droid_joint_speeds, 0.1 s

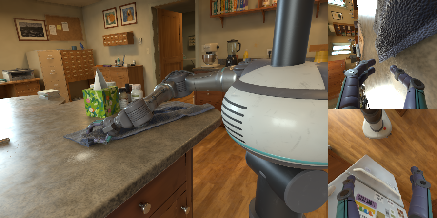R joints 149 -8 56 82 -22 -75 -30, 270 55 1098, 0 0 -100, 0 100 0, 83, tips 0 -50 96, 8 49 97, -8 49 97. L joints 100 127 -86 105 164 -72 -93, -435 253 959, -83 32 -45, 42 -18 -89, 22, tips 0 17 95, 8 -16 98, -8 -16 98. Torso joints 329. Camera -282 -329 1197, 11 95 -28, 99 -13 -5

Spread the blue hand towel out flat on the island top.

[0.01, 0.01, 0.00, 0.02, 0.00, 0.00, 0.00, 0.00, 0.000, 0.000, 0.000, 0.000, 0.000, 0.000, 0.000, 0.000, 0.000, 0.00, 0.01, 0.03, -0.02, 0.04, 0.00, 0.00, 0.73, 0.000, 0.000, 0.000, 0.000, 0.003, -0.011, 0.000, 0.000, 0.000, -0.001]
